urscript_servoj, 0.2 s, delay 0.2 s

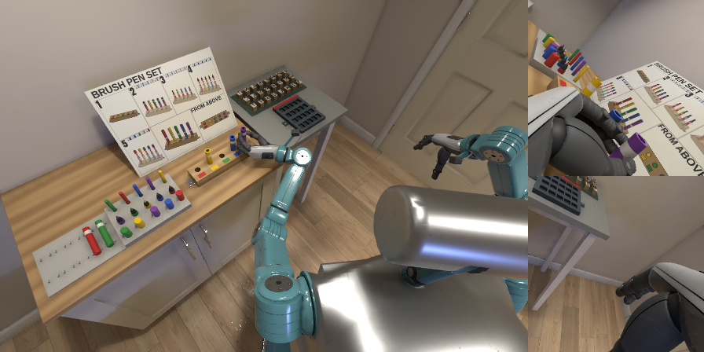R joints 75 53 -20 127 66 -115 46, 484 -296 140, 0 0 -100, 100 0 0, 96, tips 15 -12 123, 21 106 124, 4 106 125. L joints 57 -1 -30 76 -72 -100 156, 676 276 86, 86 52 -3, 52 -86 0, 13, tips 15 -32 124, 21 -60 125, 4 -60 125. Torso joints 177. Base. Camera 53 309 742, 56 -11 -82, -10 -99 6
servoj([1.3059, 0.9330, -0.3457, 2.2222, 1.1564, -2.0093, 0.7975]) # right
rq_move(0) # right
set_thumb([0.015, -0.012, 0.123]) # right
set_index([0.021, 0.106, 0.124]) # right
set_middle([0.004, 0.106, 0.125]) # right
servoj([0.9953, -0.0207, -0.5249, 1.3253, -1.2545, -1.7485, 2.7184]) # left
rq_move(220) # left
set_thumb([0.015, -0.032, 0.124]) # left
set_index([0.021, -0.060, 0.125]) # left
set_middle([0.004, -0.060, 0.125]) # left
set_torso([0.177])
set_base([0.000, 0.000, 0.0000])

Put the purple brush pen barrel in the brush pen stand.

servoj([1.3062, 0.9324, -0.3466, 2.2215, 1.1557, -2.0093, 0.7973]) # right
servoj([0.9840, -0.0233, -0.5257, 1.3058, -1.2564, -1.7424, 2.7462]) # left
rq_move(254) # left
set_thumb([0.015, -0.041, 0.121]) # left
set_index([0.021, -0.055, 0.123]) # left
set_middle([0.004, -0.056, 0.123]) # left
set_base([0.000, 0.000, -0.0002])
